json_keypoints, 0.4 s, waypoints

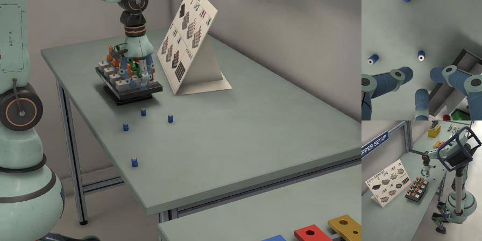R 318 6 104, 0 -1 -100, 3 100 -1, 25, tips 0 -21 147, 17 10 146, -17 10 146. Base. Camera -150 -1494 724, 33 84 -43, 92 -39 -6
{"arm": {"points": [318.2, 7.4, 224.0, 317.7, -16.4, 104.3, 318.8, 28.4, 103.8], "thumb": [0.0, -20.9, 146.6], "index": [17.4, 10.2, 146.3], "middle": [-17.3, 10.3, 146.3]}, "base": [0.0, 0.0, 0.000]}

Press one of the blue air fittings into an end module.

{"arm": {"points": [319.0, 7.2, 206.8, 318.6, -16.2, 87.0, 319.8, 28.4, 86.6], "thumb": [0.0, -21.1, 146.4], "index": [18.0, 10.5, 146.6], "middle": [-17.9, 10.6, 146.6]}, "base": [0.5, -0.2, 0.000]}
